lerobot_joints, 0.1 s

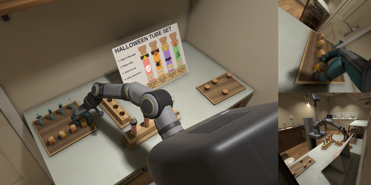R joints 11 58 27 68 14 38 -71, 608 149 48, 0 0 -100, 47 88 0, 44, tips 12 11 104, 20 67 105, 5 68 105. Torso joints 593. Base. Camera -74 297 960, 55 -38 -74, -57 -82 0
{"j1.pos": 10.8, "j2.pos": 58.1, "j3.pos": 27.5, "j4.pos": 68.3, "j5.pos": 14.1, "j6.pos": 38.5, "j7.pos": -71.2, "grip.pos": 54, "thumb_x.pos": 12.4, "thumb_y.pos": 11.3, "thumb_z.pos": 104.5, "index_x.pos": 19.5, "index_y.pos": 67.3, "index_z.pos": 105.2, "middle_x.pos": 5.4, "middle_y.pos": 68.2, "middle_z.pos": 105.0, "t1.pos": 592.9, "forward.pos": 0.0, "left.pos": 0.0, "turn_left.pos": 0.0}

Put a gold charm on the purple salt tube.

{"j1.pos": 10.4, "j2.pos": 58.6, "j3.pos": 27.3, "j4.pos": 67.3, "j5.pos": 14.0, "j6.pos": 39.0, "j7.pos": -71.0, "grip.pos": 42, "thumb_x.pos": 12.4, "thumb_y.pos": 16.3, "thumb_z.pos": 104.5, "index_x.pos": 19.5, "index_y.pos": 62.3, "index_z.pos": 105.2, "middle_x.pos": 5.4, "middle_y.pos": 63.2, "middle_z.pos": 105.0, "t1.pos": 592.9, "forward.pos": 0.0, "left.pos": 0.1, "turn_left.pos": 0.0}
